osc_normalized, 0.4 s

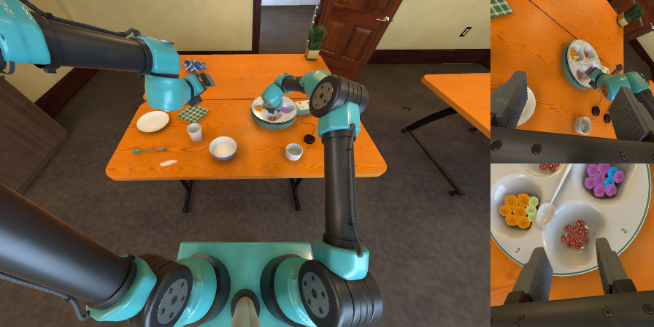R 850 -161 142, 58 -21 -78, -31 -95 2, 52. L 589 164 417, 86 -21 -46, 9 -83 54, 94. Camera 42 0 750, 57 0 -82, 0 -100 0

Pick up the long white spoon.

[0.225, 0.233, -0.028, -0.048, -0.201, -0.324, -0.10, 0.000, 0.000, 0.000, 0.000, 0.000, 0.000, -1.00]
